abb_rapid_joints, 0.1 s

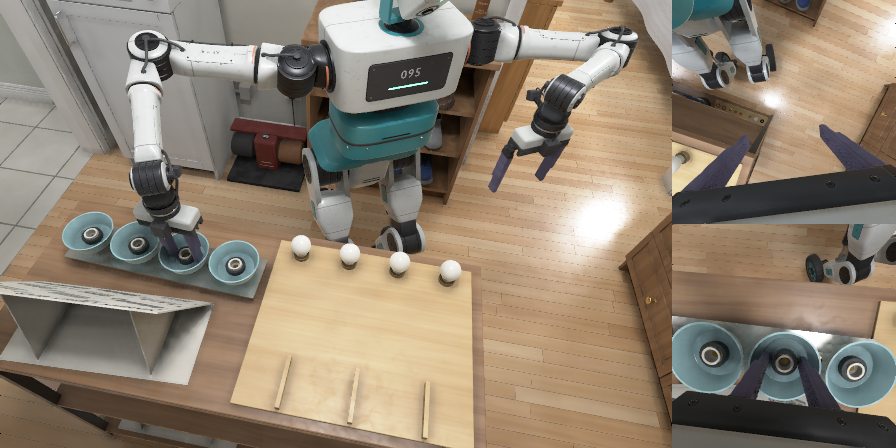R joints 68 111 -83 106 -86 74 -152, 255 -581 72, 0 1 -100, 54 84 1, 54. L joints 99 65 -89 129 -82 94 -115, 344 250 162, 0 0 -100, 0 100 0, 128. Torso joints 308. Base. Camera 893 -443 935, -57 22 -79, 32 95 3
T_ROB_R: MoveAbsJ [67.6,110.6,-82.8,105.8,-85.8,74.5,-152.1], vmax, fine, tool0;
T_ROB_R: g_MoveTo 53.8;
T_ROB_L: MoveAbsJ [98.9,64.6,-89.4,129.2,-81.5,94.2,-115.0], vmax, fine, tool0;
T_ROB_L: g_MoveTo 128.0;
Set_torso [307.9];
Set_base [0.0,0.0,0.0];

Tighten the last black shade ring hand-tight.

T_ROB_R: MoveAbsJ [67.1,110.7,-82.4,106.0,-85.9,74.3,-164.1], vmax, fine, tool0;
T_ROB_R: g_MoveTo 13.8;
T_ROB_L: MoveAbsJ [99.0,64.6,-89.4,129.2,-81.5,94.2,-114.9], vmax, fine, tool0;
